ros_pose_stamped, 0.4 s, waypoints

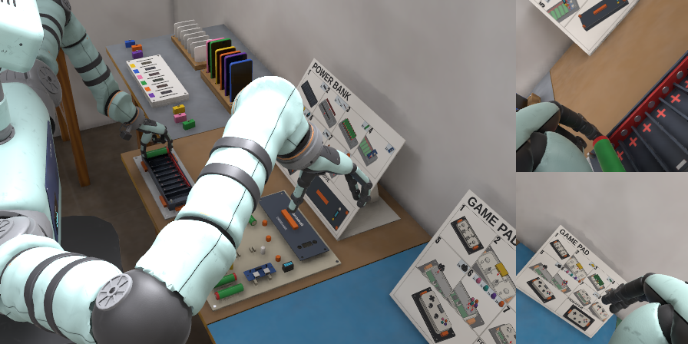R 477 -224 489, 0 0 -100, 100 0 0, 81, tips 13 -10 103, 18 89 104, 3 89 105. L 288 549 34, 0 0 -100, -98 -22 0, 41, tips 13 -2 105, 13 -75 106, 5 -37 53. Base. Camera 217 -818 1064, 20 75 -63, 97 -24 2
right_pose: {position: {x: 0.4774, y: -0.2236, z: 0.4886}, orientation: {x: -0.707, y: -0.707, z: -0.002, w: 0.000}}
right_gripper: {position: 0.0806}
right_thumb: {thumb_x: 0.0126, thumb_y: -0.0103, thumb_z: 0.1033}
right_index: {index_x: 0.0178, index_y: 0.0890, index_z: 0.1043}
right_middle: {middle_x: 0.0034, middle_y: 0.0895, middle_z: 0.1053}
left_pose: {position: {x: 0.2875, y: 0.5493, z: 0.0340}, orientation: {x: 0.781, y: -0.625, z: 0.000, w: 0.000}}
left_gripper: {position: 0.0414}
left_thumb: {thumb_x: 0.0126, thumb_y: -0.0020, thumb_z: 0.1046}
left_index: {index_x: 0.0132, index_y: -0.0747, index_z: 0.1056}
left_middle: {middle_x: 0.0053, middle_y: -0.0374, middle_z: 0.0531}
base: {forward: 0.0000, left: 0.0000, turn_left: 0.000}

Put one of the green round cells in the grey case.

right_pose: {position: {x: 0.4780, y: -0.2218, z: 0.4887}, orientation: {x: -0.707, y: -0.707, z: -0.001, w: 0.000}}
left_pose: {position: {x: 0.2881, y: 0.5491, z: 0.0332}, orientation: {x: 0.780, y: -0.625, z: 0.004, w: -0.003}}
left_gripper: {position: 0.0449}
left_thumb: {thumb_x: 0.0126, thumb_y: 0.0009, thumb_z: 0.1044}
left_index: {index_x: 0.0131, index_y: -0.0771, index_z: 0.1055}
left_middle: {middle_x: 0.0054, middle_y: -0.0375, middle_z: 0.0531}
base: {forward: -0.0001, left: 0.0000, turn_left: 0.000}
